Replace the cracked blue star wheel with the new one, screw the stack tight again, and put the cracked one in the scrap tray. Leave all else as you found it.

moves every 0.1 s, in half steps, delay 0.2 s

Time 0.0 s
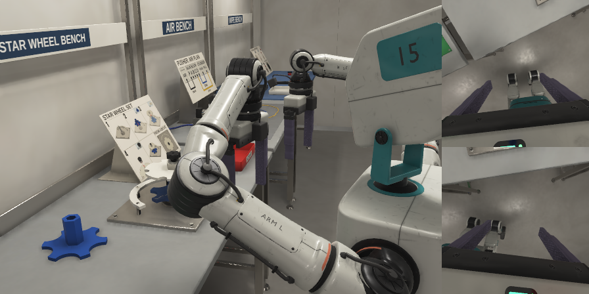C517 R552600551500600500556500583128e625550541 L507596469499600503557498582128e485563404

hold
R500496500 L500496500
R500488500e500488500 L500488500e500488500
R500476500e500474500 L500476500e500474500
R500464500e500462500 L500464500e500464500
R500454500e498458499 L500454500e502458501
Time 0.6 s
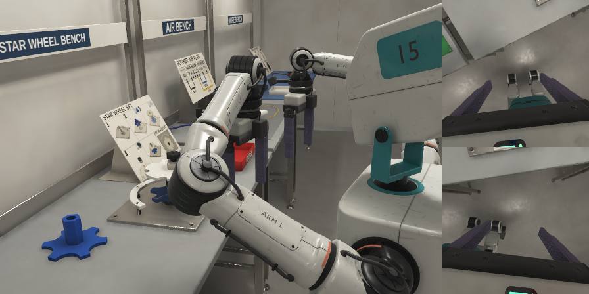C517 R552598551500600500556500583128e625549541 L507594469499600503557498582128e485562405

R500448500e499456497 L500448500e504454501
R500454500e498458499 L500454500e502456501
R500460500e500458500 L500460500e500460500
R500462500e500460500 L500462500e498460499
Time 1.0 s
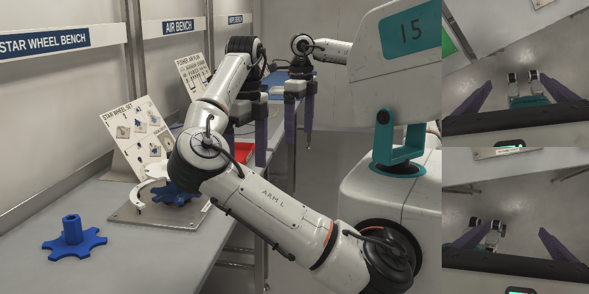C517 R552590551500600500556500583128e625540541 L507585469499600503557498582128e486553405

R500458500e500460500 L500460500e500460500
R500458500e500460500 L500458500e500460500
R500462500e500460500 L500460500e500460500
R500462500e500460500 L500462500e500460500
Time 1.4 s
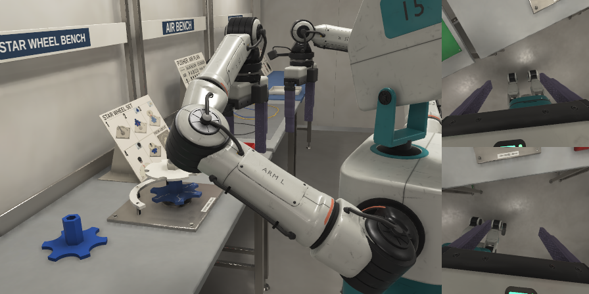C517 R552579551500600500556500583128e625531541 L507575469499600503557498582128e486544405

R500460500e500460500 L500460500e500460500
R500460500e500460500 L500460500e500460500
R500460500e500460500 L500460500e500460500
R500460500e500460500 L500462500e500460500
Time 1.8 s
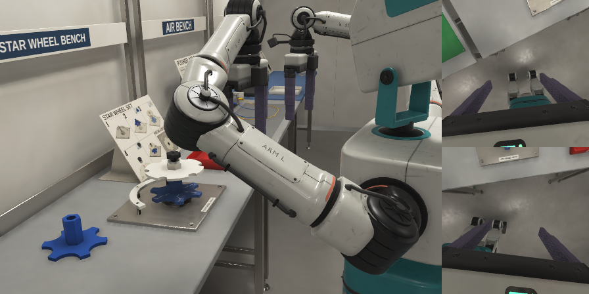C517 R552571551500600500556500583128e625522541 L507566469499600503557498582128e486535405

R500460500e500460500 L500462500e500460500
R500462500e500460500 L500462500e500460500
R500468500e501462503 L500466500e498464499
R500478500e503468503 L500476500e494470498
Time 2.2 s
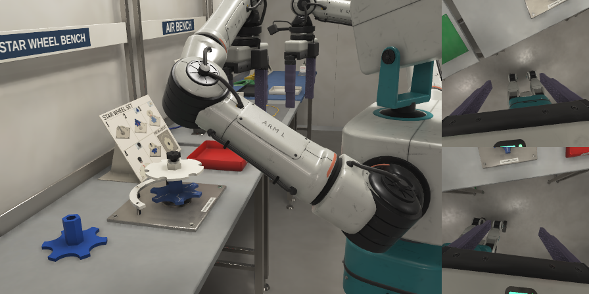C517 R552563551500600500556500583128e625513541 L507558469499600503557498582128e486526405

R500490500 L500490500
L500498500
hold
hold
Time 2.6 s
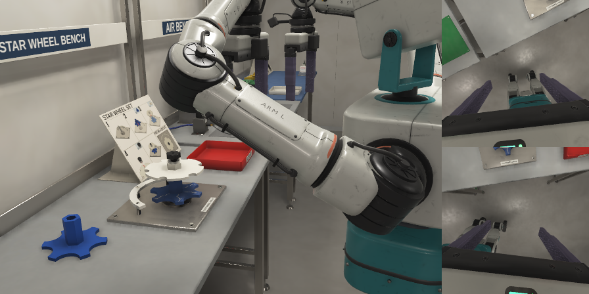C517 R552558551500600500556500583128e625507541 L507553469499600503557498582128e485520404

hold
R500498500
B500500495
B500500485
B500500473
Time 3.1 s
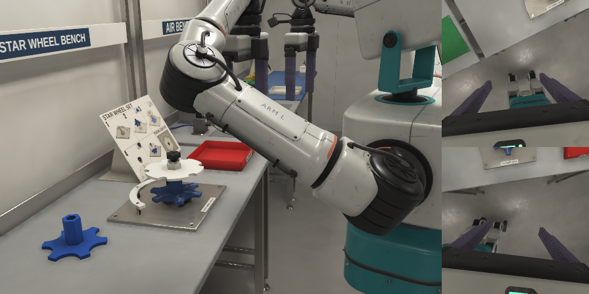C517 R552558551500600500556500583128e625507541 L507553469499600503557498582128e485520404

R502500501 B500500461
R504500501 B500500450
L501500503 B500500441
B500500434
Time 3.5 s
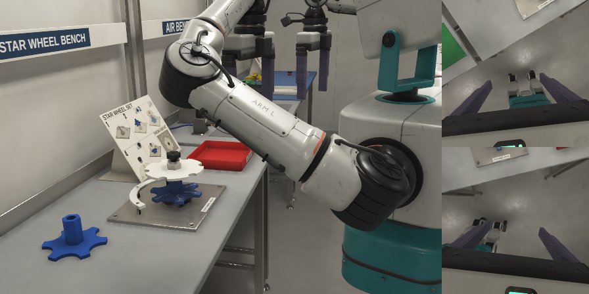C517 R563558554500600500564500577128e634507538 L511553477499600503564498577128e484520413

B500500428
B500500424
B500500423
B500500424
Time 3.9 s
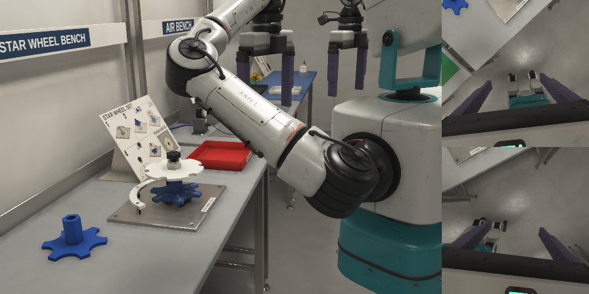C517 R590558558500600500578500562128e655507528 L523553493500600503579498562128e483520434

B500500427
B500500431
B500500438
B500500447
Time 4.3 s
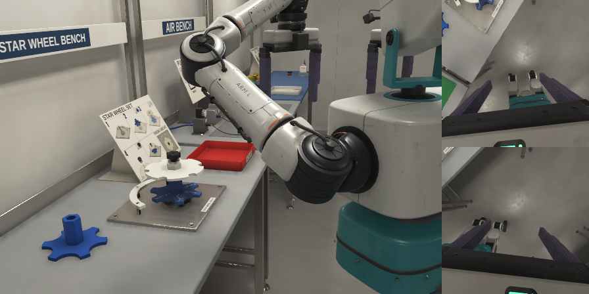C517 R620558555500600500590500543128e676507511 L539553507501600503591498542128e487520459

B500500457
B500500468
L498500499 B500500480
R497500501 B501500491
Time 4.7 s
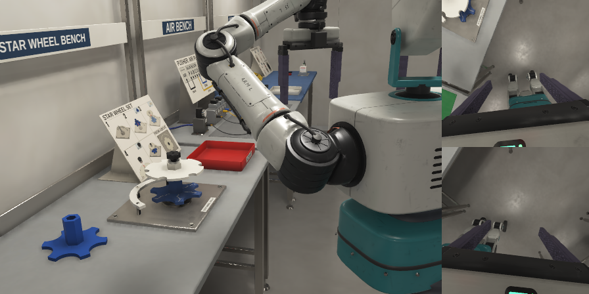C517 R638558549500600500596500529128e689507496 L552553514501600503596498528128e494520476

B506500498
R497500501 L498500499 B516500501
B528500501
R498502506 B540500500
